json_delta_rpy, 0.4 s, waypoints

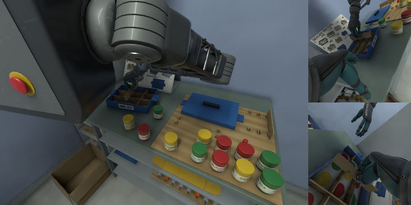R 447 -3 96, 25 7 -97, 0 100 7, 0, tips 14 41 123, 24 53 124, 5 53 125, -10 43 56. L 303 246 114, 0 0 -100, -71 71 0, 96, tips 15 12 123, 21 -106 124, 4 -106 125, -13 -107 122. Base. Camera -242 -350 532, 77 23 -59, 26 -97 -5

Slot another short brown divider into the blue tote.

{"right": {"position": {"x": -0.3, "y": -1.7, "z": -8.8}, "rotation": {"roll": 0.5, "pitch": -0.5, "yaw": -2.1}, "thumb": {"thumb_x": 2.4, "thumb_y": 27.0, "thumb_z": -13.7}, "index": {"index_x": -3.2, "index_y": -13.4, "index_z": -6.3}, "middle": {"middle_x": 0.5, "middle_y": -13.1, "middle_z": -7.3}, "ring": {"ring_x": 0.0, "ring_y": -0.4, "ring_z": 0.3}}, "left": {"position": {"x": 0.1, "y": 0.4, "z": -0.1}}}
